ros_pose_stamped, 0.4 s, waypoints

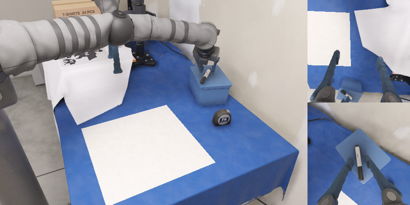R 845 -259 158, 52 21 -82, 38 -93 0, 35. L 488 -51 236, 0 0 -100, 44 90 0, 124. Camera 7 -785 664, 56 59 -59, 73 -69 1
right_pose: {position: {x: 0.8455, y: -0.2590, z: 0.1575}, orientation: {x: -0.937, y: -0.183, z: -0.291, w: 0.057}}
right_gripper: {position: 0.0347}
left_pose: {position: {x: 0.4880, y: -0.0513, z: 0.2361}, orientation: {x: -0.224, y: -0.975, z: -0.001, w: 0.000}}
left_gripper: {position: 0.1240}

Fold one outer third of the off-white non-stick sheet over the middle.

right_pose: {position: {x: 0.7915, y: -0.2958, z: 0.1880}, orientation: {x: -0.938, y: -0.232, z: -0.253, w: 0.042}}
left_pose: {position: {x: 0.4852, y: -0.0478, z: 0.1851}, orientation: {x: -0.065, y: -0.998, z: -0.001, w: 0.001}}
left_gripper: {position: 0.0447}
